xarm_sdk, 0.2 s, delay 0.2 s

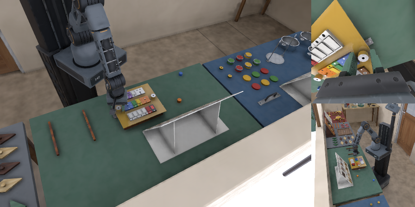R 385 -105 74, 0 0 -100, -73 -68 0, 36. Base. Camera 878 -543 919, -33 53 -78, 80 59 6
arm.set_servo_cartesian([384.9, -105.0, 73.9, 180.0, -0.2, -47.2])
arm.set_gripper_position(329)
base.move(0.0, 0.0, 0.0)

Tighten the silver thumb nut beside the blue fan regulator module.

arm.set_servo_cartesian([384.9, -104.7, 73.8, 179.9, -0.1, 8.2])
